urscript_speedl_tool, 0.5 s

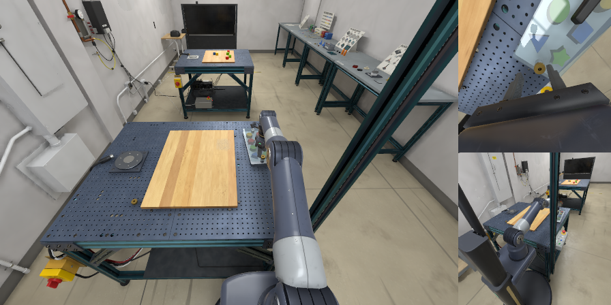R 183 671 720, 0 100 1, 55 -1 83, 50. Base. Head 0 43. Camera 776, 0 68 73, 100 0 0

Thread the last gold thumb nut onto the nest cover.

speedl(in_tool([0.095, -0.175, -0.044, 0.00, 0.03, -1.62]), a=5)
rq_move(139)
set_base([0.000, 0.000, 0.000])
set_head([0.00, 0.00])
